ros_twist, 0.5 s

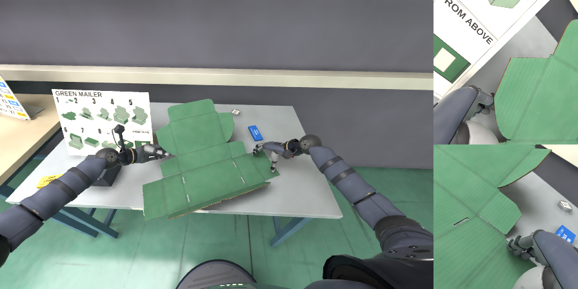R 523 -298 17, -6 25 -97, 90 43 6, 96, tips 15 -12 123, 21 106 124, 4 107 125, -13 107 121, -28 103 103. L 602 116 83, -3 -96 -29, -82 -14 56, 96, tips 15 12 123, 21 -102 125, 4 -106 125, -13 -107 122, -28 -105 102. Base. Head -10 48. Camera 123 -12 623, 66 -12 -74, -17 -98 0

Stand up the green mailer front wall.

right_twist: {linear: {x: 0.000, y: 0.000, z: 0.000}, angular: {x: 0.00, y: 0.00, z: 0.00}}
right_gripper: {position: 0.089}
right_thumb: {thumb_x: 0.000, thumb_y: 0.000, thumb_z: 0.000}
right_index: {index_x: 0.000, index_y: 0.000, index_z: 0.000}
right_middle: {middle_x: 0.000, middle_y: 0.000, middle_z: 0.000}
right_ring: {ring_x: 0.000, ring_y: 0.000, ring_z: 0.000}
right_little: {little_x: 0.000, little_y: 0.000, little_z: 0.000}
left_twist: {linear: {x: -0.014, y: -0.002, z: 0.043}, angular: {x: 0.04, y: -0.09, z: -0.02}}
left_gripper: {position: 0.096}
left_thumb: {thumb_x: 0.000, thumb_y: 0.000, thumb_z: 0.000}
left_index: {index_x: 0.000, index_y: 0.002, index_z: 0.001}
left_middle: {middle_x: 0.000, middle_y: 0.000, middle_z: 0.000}
left_ring: {ring_x: 0.000, ring_y: 0.000, ring_z: 0.000}
left_little: {little_x: 0.000, little_y: 0.000, little_z: 0.000}
cmd_vel: {linear: {x: 0.000, y: 0.000}, angular: {z: 0.000}}
head: {pan: 0.00, tilt: 0.00}
